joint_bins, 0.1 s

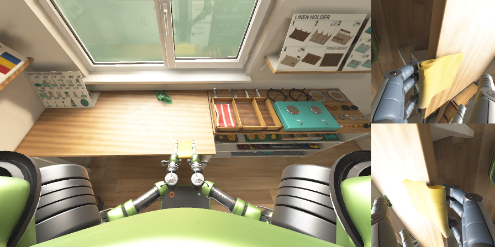R joints -56 -27 103 -83 -52 -74, 372 -44 792, 58 12 -80, -81 7 -58, 101, tips 0 -97 132, 12 21 147, -12 21 147. L joints -54 -28 104 -84 -49 -75, 372 53 793, 58 -13 -80, 81 6 58, 101, tips 0 97 133, 12 -22 147, -12 -21 147. Torso joints 660. Base. Head 0 58. Camera 99 0 1651, 53 0 -85, 0 -100 0

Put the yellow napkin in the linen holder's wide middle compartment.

128 128 130 130 128 126 205 128 128 128 128 128 128 128 128 128 128 128 129 129 128 127 204 128 128 128 128 128 128 128 128 128 128 128 128 128 128 128
